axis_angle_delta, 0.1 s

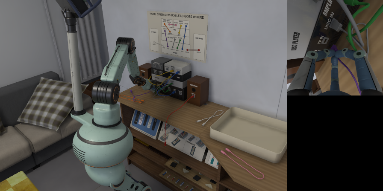R 617 258 61, 76 0 -66, -66 0 -76, 1, tips 0 -8 141, 7 4 136, -8 3 136. Base. Camera -691 -986 923, 62 64 -45, 69 -72 -7

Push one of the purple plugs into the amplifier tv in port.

position: 0.0 0.0 0.0; gripper: 0.0; thumb: 0.0 -0.8 0.3; index: -1.0 -0.3 -0.7; middle: 1.1 -0.3 -0.7
base: 0.0 0.0 0.0
